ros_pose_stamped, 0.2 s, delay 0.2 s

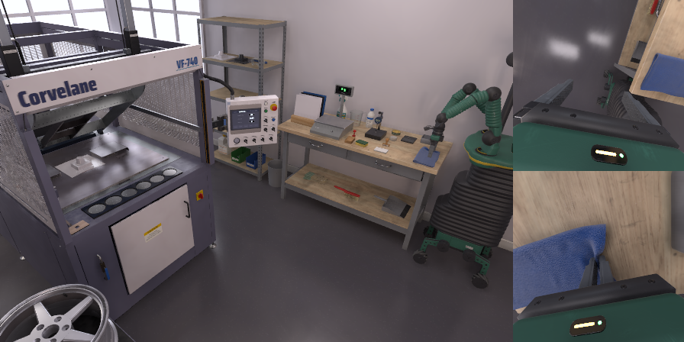R 427 -144 16, 1 10 -99, -6 -99 -10, 8. L 372 355 214, 0 0 -100, -1 -100 0, 110. Base. Camera 164 2800 1276, 50 -70 -50, -81 -58 0
right_pose: {position: {x: 0.4273, y: -0.1439, z: 0.0165}, orientation: {x: -0.998, y: 0.032, z: -0.005, w: 0.051}}
right_gripper: {position: 0.0084}
left_pose: {position: {x: 0.3717, y: 0.3550, z: 0.2137}, orientation: {x: 1.000, y: -0.003, z: 0.002, w: 0.002}}
left_gripper: {position: 0.1097}
base: {forward: 0.0000, left: 0.0000, turn_left: 0.000}

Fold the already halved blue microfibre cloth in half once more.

right_pose: {position: {x: 0.4268, y: -0.1285, z: 0.0401}, orientation: {x: -0.999, y: 0.032, z: -0.001, w: 0.031}}
right_gripper: {position: 0.0050}
left_pose: {position: {x: 0.3726, y: 0.3547, z: 0.2138}, orientation: {x: 1.000, y: -0.003, z: 0.001, w: 0.002}}
